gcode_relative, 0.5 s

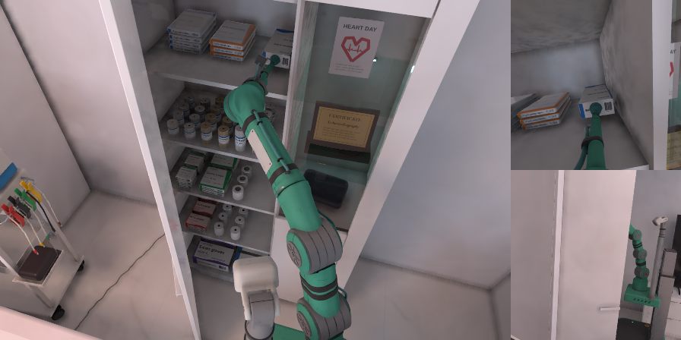R 733 333 1398, 99 -3 -14, -3 -100 0, 0. Camera -278 130 1995, 66 17 -73, 27 -96 3

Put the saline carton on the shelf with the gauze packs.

G91 G1 X-109.0 Y9.9 Z4.2 A-0.2 B-2.2 C0.4 S0.0
